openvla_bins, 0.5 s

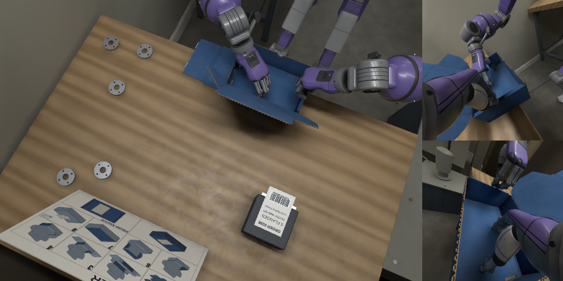R 145 -198 1079, 6 28 96, 57 78 -26, 80, tips 14 -2 124, 21 92 126, 4 94 125, -13 94 122. L 289 -149 985, 0 29 96, 91 40 -12, 0, tips 12 -52 121, 20 -46 124, 3 -52 124, -13 -51 121. Base. Camera 1792, -1 -29 -96

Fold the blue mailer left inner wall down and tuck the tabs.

128 121 105 128 128 128 205 128 125 128 128 130 128 128 130 128 128 129 128 127 125 119 128 127 126 0 127 141 135 128 119 132 127 121 130 128 125 128 128 128 128
